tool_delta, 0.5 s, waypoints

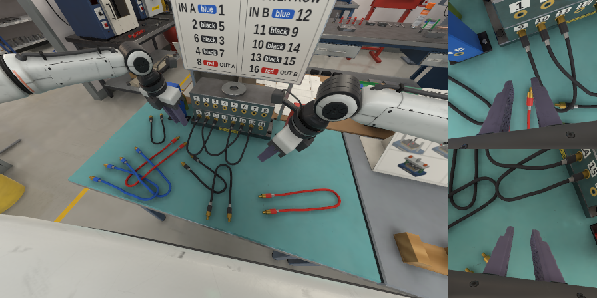R 137 394 288, -23 95 23, 71 0 70, 29. L -173 399 455, 15 96 23, 88 -3 -47, 30. Base. Head 10 52. Camera 1362, 0 79 62, 100 0 0

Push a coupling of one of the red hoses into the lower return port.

R461484500513498461505 L467476491498500509503 B500500500 E500500
